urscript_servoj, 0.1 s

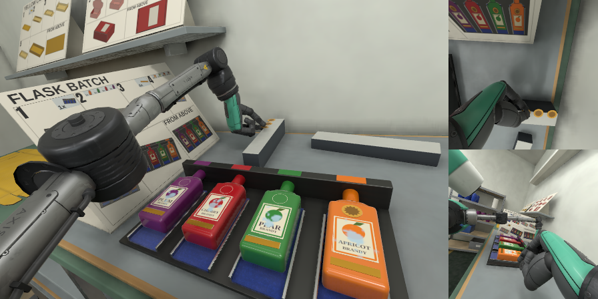R joints 77 82 -40 114 -19 62 137, 444 -163 130, -18 70 -69, 33 71 62, 0, tips 21 44 80, 17 47 124, 6 44 75, -10 40 67, -22 39 60. L joints 125 24 -96 28 -68 86 -43, 787 243 65, 57 -64 -51, 34 -38 86, 0, tips 15 -40 125, 17 -50 125, 6 -44 68, -10 -41 61, -21 -40 55. Torso joints 92. Base. Head 29 7. Camera 244 44 274, 78 47 -42, 45 -88 -17
servoj([1.3372, 1.4251, -0.7056, 1.9821, -0.3380, 1.0821, 2.3848]) # right
rq_move(255) # right
set_thumb([0.021, 0.044, 0.080]) # right
set_index([0.017, 0.047, 0.124]) # right
set_middle([0.006, 0.044, 0.075]) # right
set_ring([-0.010, 0.040, 0.067]) # right
set_little([-0.022, 0.039, 0.060]) # right
servoj([2.1870, 0.4136, -1.6799, 0.4872, -1.1905, 1.4986, -0.7520]) # left
rq_move(255) # left
set_thumb([0.015, -0.040, 0.125]) # left
set_index([0.017, -0.050, 0.125]) # left
set_middle([0.006, -0.044, 0.068]) # left
set_ring([-0.010, -0.041, 0.061]) # left
set_little([-0.021, -0.040, 0.055]) # left
set_torso([0.092])
set_base([0.000, 0.000, 0.0000])
set_head([0.4986, 0.1217])

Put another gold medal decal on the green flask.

set_thumb([0.021, 0.045, 0.081]) # right
set_index([0.018, 0.047, 0.124]) # right
set_middle([0.006, 0.043, 0.075]) # right
servoj([2.1871, 0.3946, -1.6788, 0.4503, -1.1897, 1.5079, -0.7680]) # left
set_thumb([0.015, -0.045, 0.123]) # left
set_index([0.018, -0.046, 0.124]) # left
set_middle([0.006, -0.044, 0.067]) # left
set_ring([-0.010, -0.041, 0.060]) # left
